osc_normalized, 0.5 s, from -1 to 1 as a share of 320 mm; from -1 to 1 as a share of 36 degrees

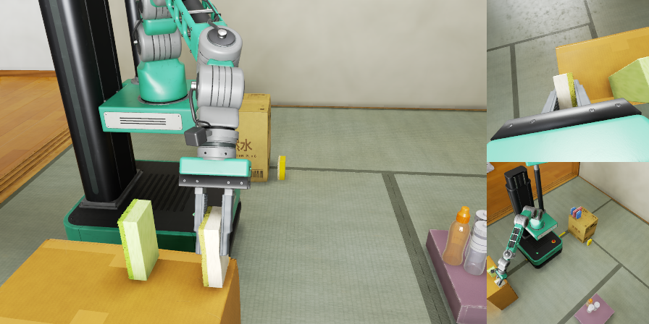R 341 -652 566, 0 -50 -86, -100 0 0, 28. Camera 472 -1168 995, -13 88 -46, 99 13 -3

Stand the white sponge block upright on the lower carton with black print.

[0.000, 0.055, 0.110, 0.000, 0.000, 0.000, 0.54]
